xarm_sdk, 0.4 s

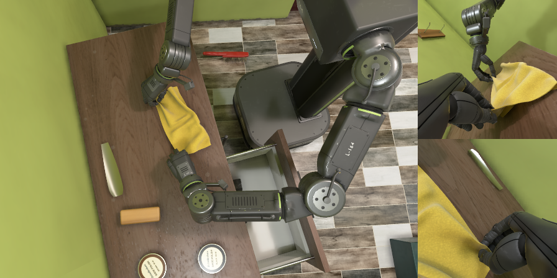R 588 33 815, -2 -1 -100, 95 31 -2, 0, tips 14 38 101, 18 50 104, 4 50 105, -10 48 102, -24 49 92. L 559 231 833, 9 -43 -90, -18 88 -44, 0, tips 11 -36 105, 15 -44 106, 3 -41 106, -11 -38 102, -23 -40 92. Camera 528 391 1719, -7 -21 -98, -96 27 1
right.set_servo_cartesian([587.9, 33.0, 814.5, -178.6, 0.2, 108.1])
right.set_gripper_position(0)
right.move_thumb(13.8, 37.7, 101.2)
right.move_index(17.5, 49.8, 104.1)
right.move_middle(3.6, 50.2, 104.5)
right.move_ring(-10.4, 47.7, 102.4)
right.move_little(-23.6, 49.4, 91.5)
left.set_servo_cartesian([559.1, 231.3, 833.2, -154.1, 0.4, -168.3])
left.set_gripper_position(0)
left.move_thumb(11.0, -35.6, 105.5)
left.move_index(14.7, -44.4, 105.9)
left.move_middle(3.4, -40.7, 106.0)
left.move_ring(-10.6, -38.0, 102.0)
left.move_little(-22.9, -40.0, 91.7)

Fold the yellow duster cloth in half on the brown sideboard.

right.set_servo_cartesian([578.1, 33.0, 847.9, -178.6, 0.2, 108.1])
right.move_thumb(13.8, 43.2, 99.2)
right.move_index(17.4, 45.4, 103.0)
right.move_middle(3.6, 49.1, 104.2)
right.move_ring(-10.4, 47.6, 102.4)
right.move_little(-23.5, 49.3, 91.5)
left.set_servo_cartesian([549.9, 232.8, 861.5, -154.1, 0.4, -168.3])
left.move_thumb(14.9, -56.2, 97.9)
left.move_index(16.1, -30.9, 101.0)
left.move_middle(3.6, -35.5, 102.4)
left.move_ring(-10.5, -37.7, 101.7)
left.move_little(-22.7, -40.4, 91.7)
